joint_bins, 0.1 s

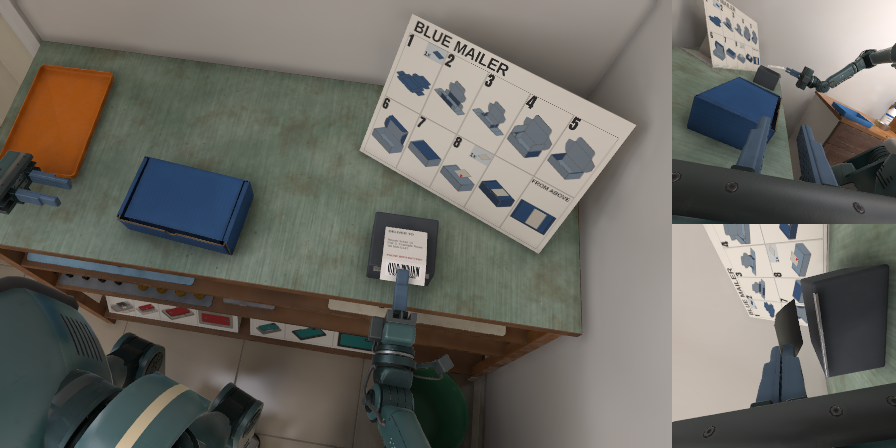R joints 62 82 -119 107 -91 -54 73, 451 -365 117, 95 31 0, 0 0 -100, 0. L joints 38 82 -89 100 12 64 -133, 322 260 117, 24 -97 0, -95 -23 22, 30. Torso joints 418. Base. Camera 146 -380 984, 36 17 -92, 44 -90 1

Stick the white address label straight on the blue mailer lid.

129 131 129 131 128 130 127 1 128 128 128 128 128 128 128 71 128 128 128 128
